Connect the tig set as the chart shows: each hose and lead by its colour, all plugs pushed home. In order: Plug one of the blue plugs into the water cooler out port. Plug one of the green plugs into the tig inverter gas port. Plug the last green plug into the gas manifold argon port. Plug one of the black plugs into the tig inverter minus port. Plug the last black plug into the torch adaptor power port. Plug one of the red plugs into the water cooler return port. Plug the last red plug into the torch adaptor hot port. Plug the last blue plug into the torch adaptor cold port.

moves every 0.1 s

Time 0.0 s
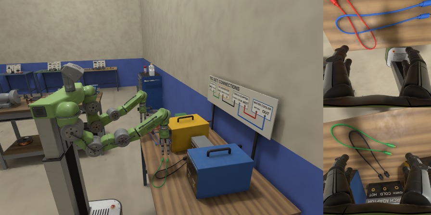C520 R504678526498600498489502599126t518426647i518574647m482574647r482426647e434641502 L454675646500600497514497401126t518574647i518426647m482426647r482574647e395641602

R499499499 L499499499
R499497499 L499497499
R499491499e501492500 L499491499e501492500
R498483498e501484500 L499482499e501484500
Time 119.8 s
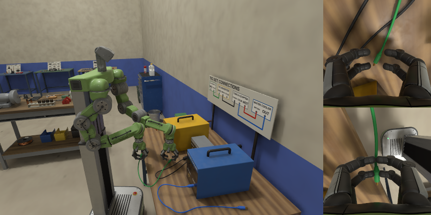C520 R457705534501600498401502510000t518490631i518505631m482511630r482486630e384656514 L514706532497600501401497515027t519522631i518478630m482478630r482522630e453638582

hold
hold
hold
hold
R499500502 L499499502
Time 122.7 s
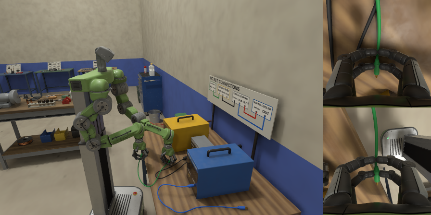C520 R458706534501600498401501510000t518490631i518505631m482511630r482487630e384656514 L511716532497600502414497551000t519508632i518493631m482488630r482512630e451644583

Li500531473
hold
L499498501
L497487505500502500500
R499499501500501500500 L494475512500505500500t500479482
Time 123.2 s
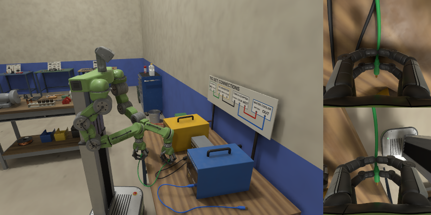C520 R458706534501600498401501510000t518490631i518505631m482511630r482487630e384656514 L510715533497600502415497552000t519508632i518493631m482488630r482512630e450644584

R502495505500507500500 L488467524500510500500
R505489509500515500500 L482465536500515500500
R509485513499524500500 L477467544500519500500
R512484515499530500500 L476471548501521501500
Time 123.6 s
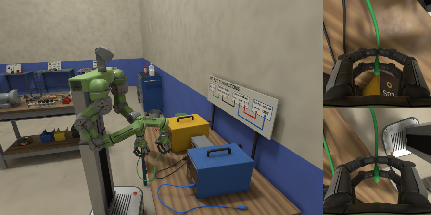C520 R461701538501600498406501535000t518490631i518505631m482511630r482487630e388656514 L502699548499600501429499571000t519508632i518493631m482488630r482512630e441646594

R513485516500533500500 L476475551501521501500e472505530
R513488516500533500500e520498504 L476479552501522501500e471505530
R513491516500534500500i500469473e518496504 L474484553501522501500e469505529
R512495515500534500500e516495504 L474488554502522501500e483503516
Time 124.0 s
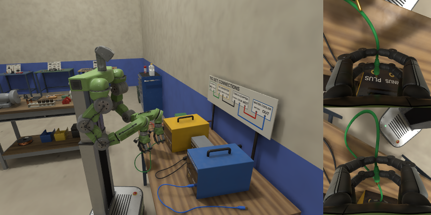C520 R467697543499600497430501571000t518490631i518505631m482511630r482487630e396655516 L492692566500600501451499587000t519508632i518493631m482488630r482512630e427649608

R512498514500534500500e515496505 L473495554502523501500e466505525
R512501514500533499500e514499505 L472502552501523501500e461500525
R512505515500532499500 L472511551501522501500e460503521
R511509515501531500500 L474517548501520501500
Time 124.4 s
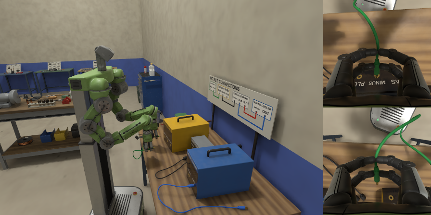C520 R473699549498600498476502597000t518490631i518505631m482511630r482487630e403655518 L479693590500600502485498599000t519508632i518493631m482488630r482512630e411651618

R510508511501524500500 L481517536501515501500
R508505507500514499500 L489512522501509501500
R504504503500507500500 L494508511501505500500
R501502501 L497504505501502500500
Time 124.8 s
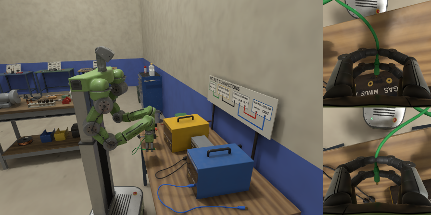C520 R476701551498600498496502600000t518490631i518505631m482511630r482487630e408659520 L475698598500600502497498600000t519508632i518493631m482488630r482512630e403654620

hold
R499499500500500499500
hold
hold
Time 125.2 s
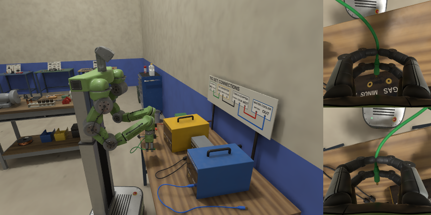C520 R476701551498600498496502600000t518490631i518505631m482511630r482487630e408659520 L474698599500600503497497600000t519508632i518493631m482488630r482512630e403654620

hold
hold
R500500499
L499500499
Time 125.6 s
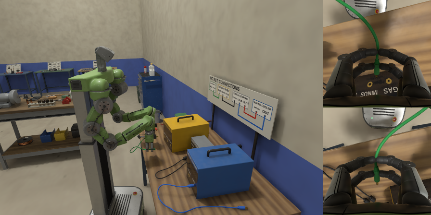C520 R476701551498600498496502600000t518490631i518505631m482511630r482487630e408659520 L475698599500600503497497600000t519508632i518493631m482488630r482512630e403654620

R499500499
hold
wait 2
B500501503
B500504515
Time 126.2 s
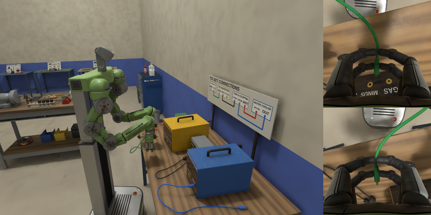C520 R476701551498600498496502600000t518490631i518505631m482511630r482487630e408659520 L474698599500600503497497600000t519508632i518493631m482488630r482512630e403654620

L500499500 B500509533
B499514549
B499517558
B499517560
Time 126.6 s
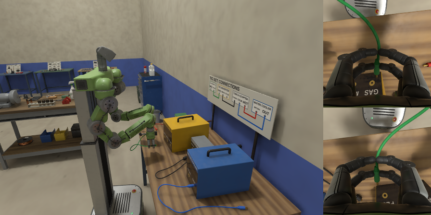C520 R478701567499600498483501599000t518490631i518505631m482511630r482487630e413659528 L470698614499600503484497599000t519508632i518493631m482488630r482512630e396654627

R499499501 B499515555
B499511542
B500506523
hold
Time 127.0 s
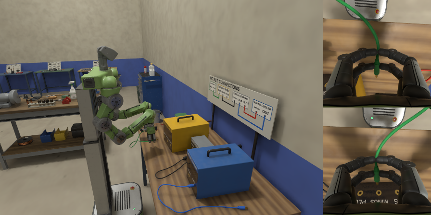C520 R477701584499600498471502596000t518490631i518505631m482511630r482487630e418659537 L463698630499600502472498596000t519508632i518493631m482488630r482512630e389654632

hold
hold
hold
hold
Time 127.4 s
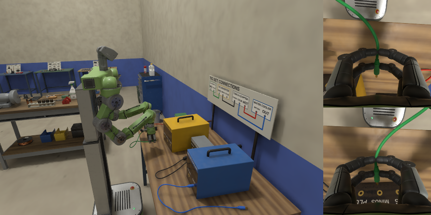C520 R477701583499600498471501596000t518490631i518505631m482511630r482487630e418659536 L464698629499600503472497596000t519508632i518493631m482488630r482512630e389654632

hold
hold
hold
R500500500 L502499500
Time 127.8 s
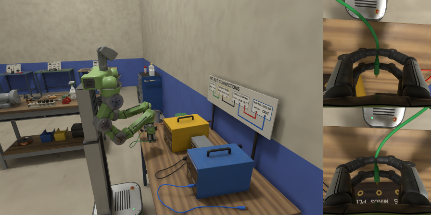C520 R477701584499600498471502596000t518490631i518505631m482511630r482487630e418659536 L464698629499600503472497596000t519508632i518493631m482488630r482512630e389654632

R502500505 L513500506
R503500511 L526501514
R506501518 L540500520
R508503524 L550498523
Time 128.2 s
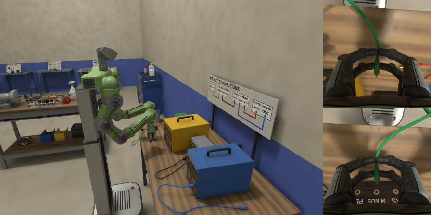C520 R478701587499600498471502596000t518490631i518505631m482511630r482487630e421660539 L471698633499600503472497596000t519508632i518493631m482488630r482512630e399655632

R508506528500500501500 L555498524
R506508529 L555499524
R506509529500500501500 L553503523
R507510527500500502500 L552506521500500500500
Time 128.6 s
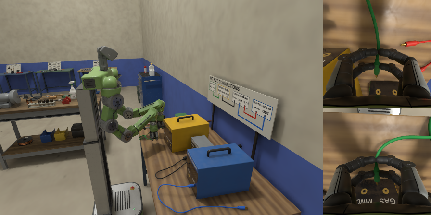C520 R482705600497600497471502596000t518490631i518505631m482511630r482487630e429661547 L497699645498600502472497596000t519508632i518493631m482488630r482512630e422653636

R510508522 L551511520
R511506515501500501500 L548514517
R509504508 L536513512
R506502502 L523508506
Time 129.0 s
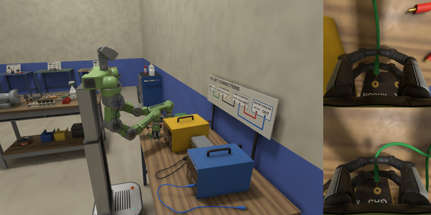C520 R486708607495600497471502596000t518490631i518505631m482510630r482487630e434660553 L516704652496600501472498596000t519508632i518493631m482488630r482512630e442648641

R502500500 L511503501
R499499499500500500500 L504500500
L500499499
R499500500
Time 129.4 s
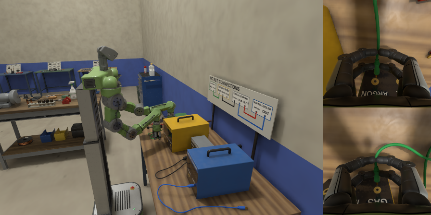C520 R487708608495600497471502596000t518490631i518505631m482511630r482487630e435660554 L519705653498600502472497596000t519508632i518493631m482488630r482512630e444648641

hold
hold
hold
hold
